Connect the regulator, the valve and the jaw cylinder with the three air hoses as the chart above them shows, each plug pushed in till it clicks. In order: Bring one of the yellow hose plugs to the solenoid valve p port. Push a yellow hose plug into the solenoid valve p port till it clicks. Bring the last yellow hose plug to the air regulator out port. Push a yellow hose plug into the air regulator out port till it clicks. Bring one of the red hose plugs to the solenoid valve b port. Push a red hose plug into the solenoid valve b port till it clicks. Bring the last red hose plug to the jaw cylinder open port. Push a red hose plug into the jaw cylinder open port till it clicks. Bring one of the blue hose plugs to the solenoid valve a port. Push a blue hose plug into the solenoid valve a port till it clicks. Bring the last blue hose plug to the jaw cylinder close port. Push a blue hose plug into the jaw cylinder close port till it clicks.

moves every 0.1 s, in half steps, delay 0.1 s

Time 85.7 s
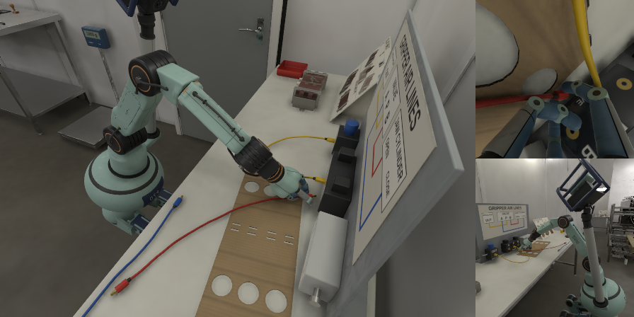C543 R553653372567574505574433506032t500528602i518511646m480510646e445573413

R500500500m502500501
Rm503500501
Rm504500501
hold
R501500502m503500499
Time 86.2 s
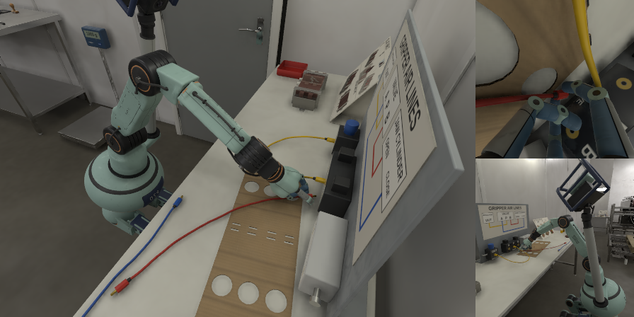C543 R553653372567574505574433506030t500528602i518511646m483511648e445573413

Rm501499498
Rm499499498
R502500499m497500499
Rm497500500
R500500500m498501501
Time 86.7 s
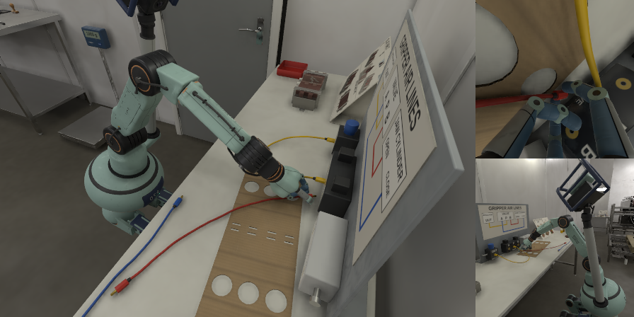C543 R553653372567574505574433506030t500528602i518511646m484510646e445573413

hold
R500498500
hold
hold
hold
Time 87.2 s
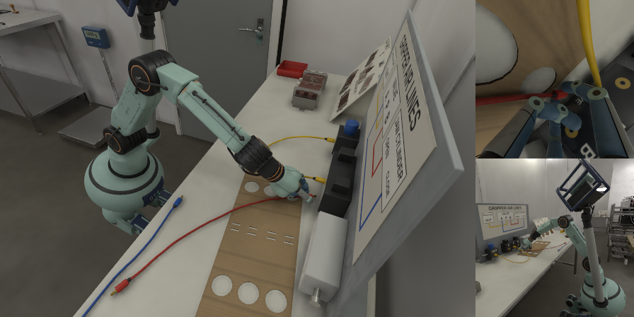C543 R553653372567574505574433506031t500528602i518511646m482511647e444573413

Ri488493497m512493497
Rm513492496
Ri488493497m513492496
Ri487493495m514493494
Ri486494494m515494493
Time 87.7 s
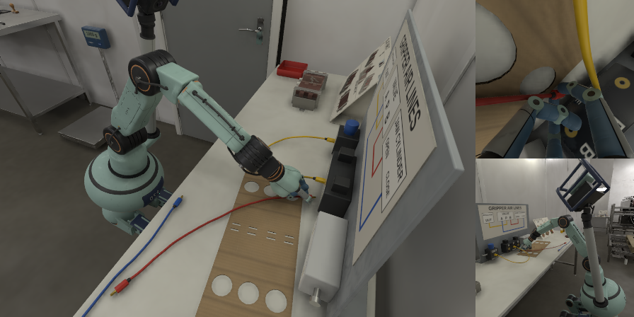C543 R553652372567574505574433506022t500528602i513506646m487506646e444573414

R500502500
Ri486496494
Rm514496493
Rt500500499
hold
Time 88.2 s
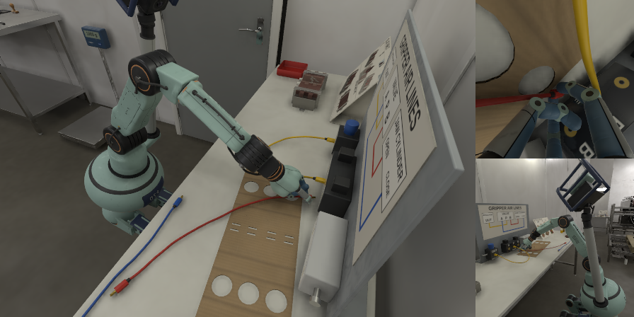C543 R553652372567574505574433506021t500528602i513504646m487504646e444572414

hold
R493480496501502502500
R485458492501508502500
R485448492500520500500
R488454493500530500500
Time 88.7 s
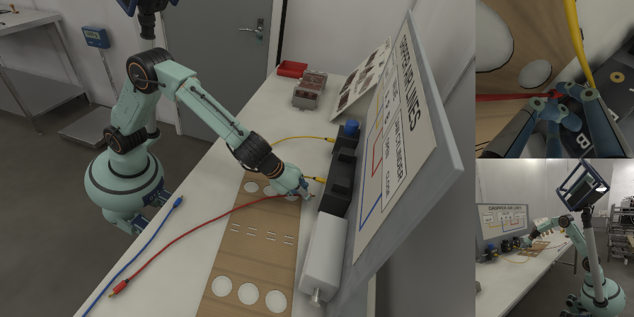C543 R552648371567574504574433504020t500528601i513503646m487503646e442571415

R490456495501536502500
R490456495499538502500
R492456494498538501500
R492456494500534500500
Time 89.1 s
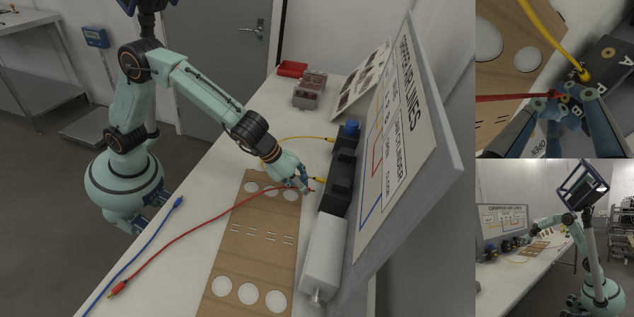C543 R549638369565575487573434485020t500528601i512503646m487503646e437566420

R491456492500528500500
R491460492500518500500
R496474493500510500500
hold
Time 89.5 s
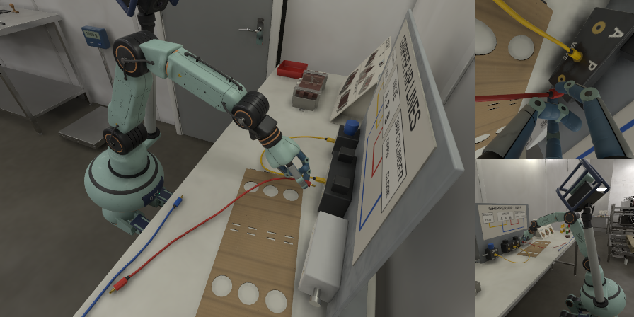C543 R547629368562575474569433471020t500528601i512502646m487503646e434563423

hold
hold
Rt500500501i494501500m508500499
Ri481496489m519495489
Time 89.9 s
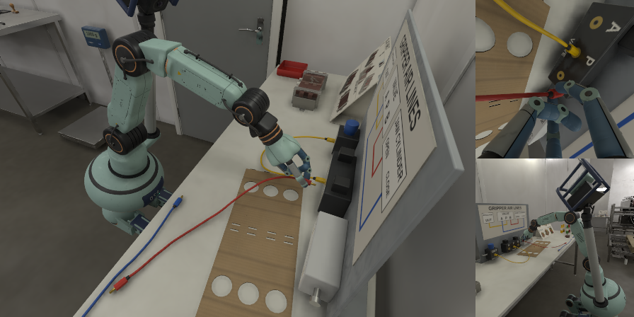C543 R547628367561575474568434470020t500528601i512502646m487503646e434563423

Rt500500499i480495489
hold
Ri481498490m519497490
hold
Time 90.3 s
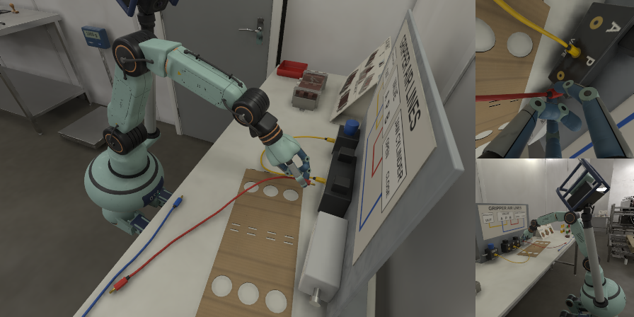C543 R547628367561575474568434470019t500528601i512500645m487501645e434563423

Ri481499491
hold
hold
hold
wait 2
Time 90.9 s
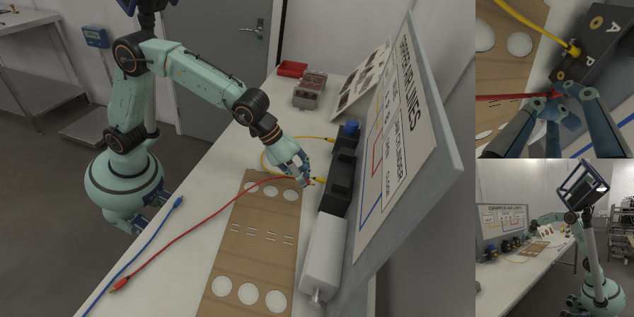C543 R547628367561575474568434470019t500528601i512500645m487501645e434563423

hold
hold
R504512501505500494500
R509526501510500491500
R511538501513500488500
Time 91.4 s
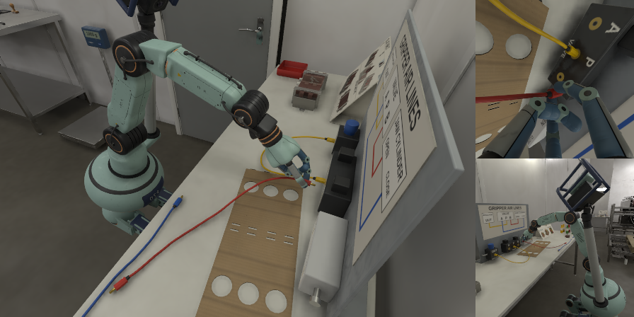C543 R548629367563574475567433468019t500528601i512500645m487501645e434563423

R511540501513500488500
R510536499513500488500
R510530499511500488500
R511518496
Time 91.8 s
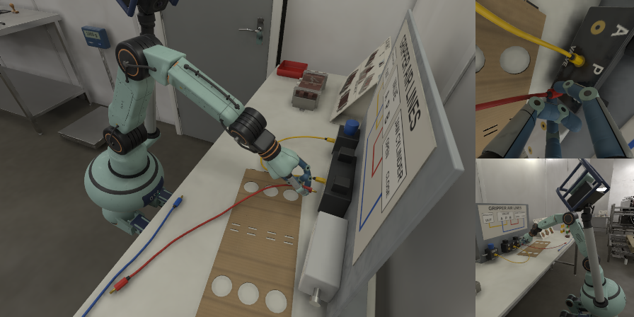C543 R551637368569570482561430461019t500528601i512500645m487501645e436565421

R513506496501500498500
R510500497
hold
hold
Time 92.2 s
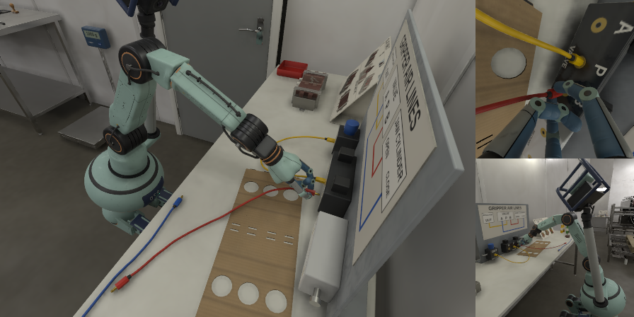C543 R553639367571569483559430460019t500528601i512500645m487501645e438567420

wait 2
R502500499
R506500498
R507500496
R509500495
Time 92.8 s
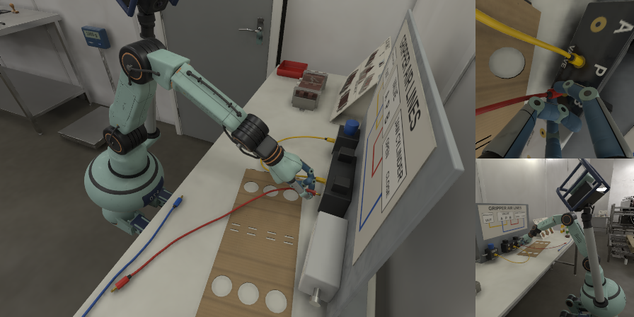C543 R553639367571569483559430460019t500528601i512500645m487501645e438567419

R511498495
R513498496
R515498495
R517498493
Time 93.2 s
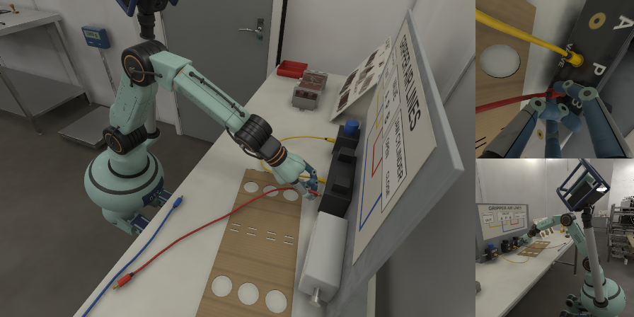C543 R555638366570569483559430460019t500528601i512499645m487499645e440568418

R515500493
R508502498
R500502500
R496502501
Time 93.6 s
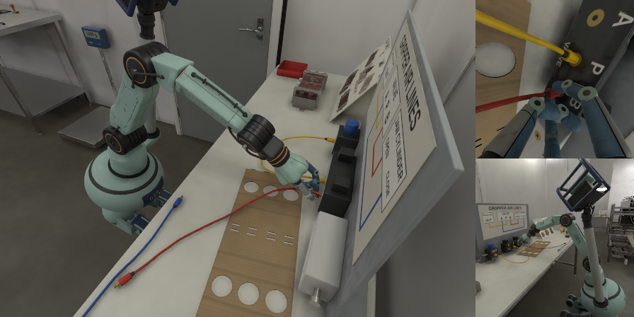C543 R557638365570569483559430460020t500528601i511497644m487498644e441569418

hold
hold
hold
hold
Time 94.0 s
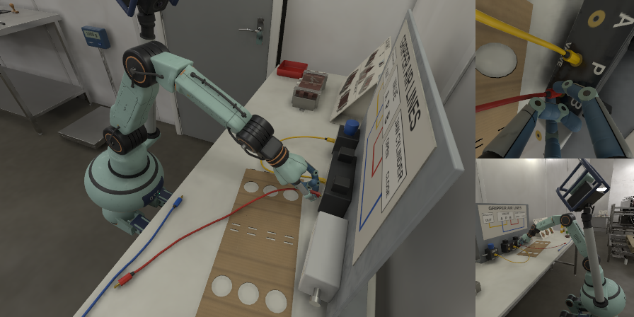C543 R556638365571569483559430460019t500528601i512499645m487499645e441569418

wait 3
Ri508505499m492505499
Rt500500501
Ri508505499
Rt500500502i509506500m491506501
